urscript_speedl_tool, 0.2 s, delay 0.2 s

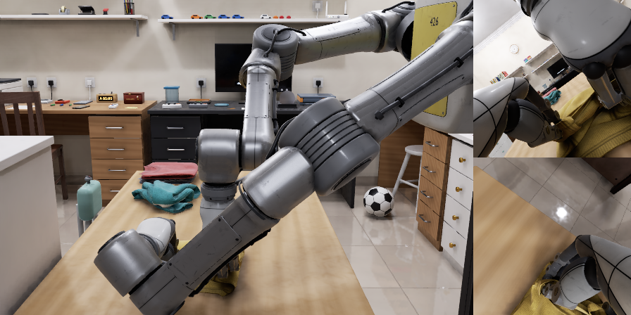R -15 411 838, 3 80 59, -5 59 -80, 0, tips 17 44 133, 25 59 135, 7 61 135, -11 55 131. L -134 412 845, 4 80 59, -5 60 -80, 0, tips 17 -43 135, 26 -56 136, 6 -53 136, -11 -52 132. Base. Camera 1222, 0 24 97, 100 0 0

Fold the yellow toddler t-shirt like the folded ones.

speedl(in_tool([-0.006, 0.014, -0.007, 0.10, -0.01, 0.02]), a=5) # right
rq_move(254) # right
set_thumb([0.000, -0.011, 0.005]) # right
set_index([-0.002, 0.007, 0.004]) # right
set_middle([0.000, 0.000, 0.000]) # right
set_ring([0.000, 0.000, 0.000]) # right
speedl(in_tool([-0.010, 0.023, -0.013, 0.07, 0.00, 0.00]), a=5) # left
rq_move(255) # left
set_thumb([-0.003, 0.013, 0.002]) # left
set_index([0.003, -0.007, -0.001]) # left
set_middle([0.002, -0.010, 0.000]) # left
set_ring([0.000, 0.000, 0.000]) # left
set_base([0.000, 0.000, 0.00])
